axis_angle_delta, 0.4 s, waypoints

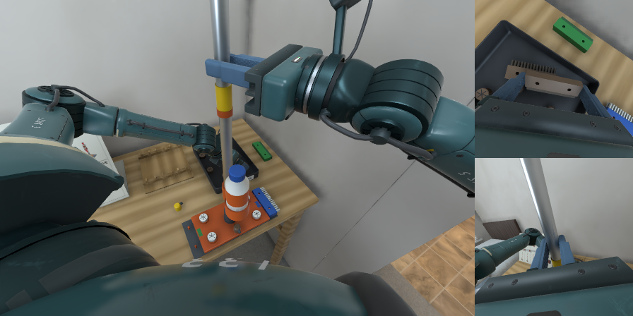R 331 212 458, 4 100 -3, 100 -4 0, 21. L 514 313 47, 55 -9 -83, -16 -99 0, 103. Base. Head 32 46. Camera 98 42 566, 59 37 -72, 52 -85 0

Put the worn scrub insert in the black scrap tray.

right position: 0.1 0.0 -0.2; rotation: -0.65 0.33 -0.69 0.5; gripper: 0.0
left position: -0.1 -0.1 -0.1; rotation: -0.94 -0.18 0.27 0.1; gripper: 9.3
base: -0.1 0.0 0.0
